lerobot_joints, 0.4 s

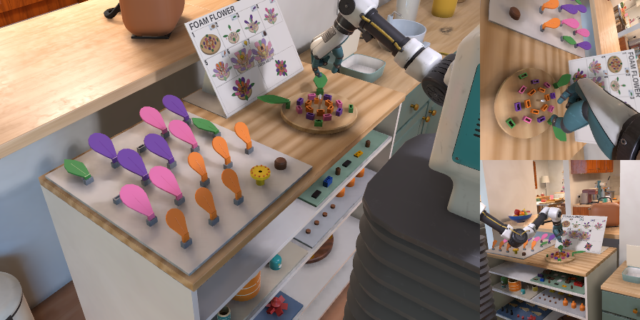R joints 30 35 87 45 -90 -53, 527 -442 143, 7 -32 -94, 66 72 -20, 16, tips 15 25 124, 15 68 125, 7 43 74, -10 40 66, -21 39 59. Torso joints 397. Base. Camera -84 714 774, 51 -62 -59, -78 -62 -2
{"j1.pos": 30.4, "j2.pos": 35.1, "j3.pos": 86.8, "j4.pos": 45.2, "j5.pos": -90.2, "j6.pos": -53.5, "grip.pos": 16, "thumb_x.pos": 15.2, "thumb_y.pos": 25.2, "thumb_z.pos": 124.0, "index_x.pos": 15.0, "index_y.pos": 68.5, "index_z.pos": 125.3, "middle_x.pos": 6.5, "middle_y.pos": 43.0, "middle_z.pos": 73.9, "ring_x.pos": -9.6, "ring_y.pos": 40.0, "ring_z.pos": 66.2, "little_x.pos": -21.2, "little_y.pos": 38.7, "little_z.pos": 59.4, "t1.pos": 397.1, "forward.pos": 0.0, "left.pos": 0.0, "turn_left.pos": 0.0}

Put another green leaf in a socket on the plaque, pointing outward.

{"j1.pos": 30.5, "j2.pos": 34.9, "j3.pos": 86.9, "j4.pos": 44.9, "j5.pos": -90.3, "j6.pos": -53.4, "grip.pos": 16, "thumb_x.pos": 14.4, "thumb_y.pos": 24.7, "thumb_z.pos": 124.1, "index_x.pos": 14.6, "index_y.pos": 68.5, "index_z.pos": 125.2, "middle_x.pos": 6.5, "middle_y.pos": 43.2, "middle_z.pos": 74.2, "ring_x.pos": -9.7, "ring_y.pos": 40.2, "ring_z.pos": 65.6, "little_x.pos": -21.0, "little_y.pos": 38.9, "little_z.pos": 58.5, "t1.pos": 397.1, "forward.pos": 13.2, "left.pos": 11.8, "turn_left.pos": 6.4}
